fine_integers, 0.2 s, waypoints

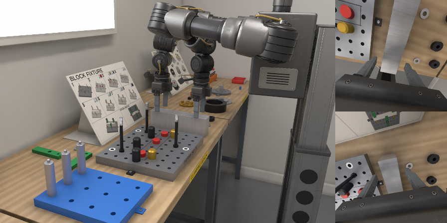R 503 -41 102, 0 -1 -100, -13 -99 1, 76. L 326 -17 102, 0 0 -100, -13 -99 0, 76. Base. Camera 131 1215 514, 25 -92 -32, -96 -27 3
50265,-4131,10198,31299,-2005,43,7600,32573,-1686,10192,-31336,1999,13,7579,0,0,0

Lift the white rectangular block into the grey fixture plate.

50282,-4137,7680,31292,-1965,12,7600,32591,-1689,7678,-31349,1996,-14,7579,1,1,0
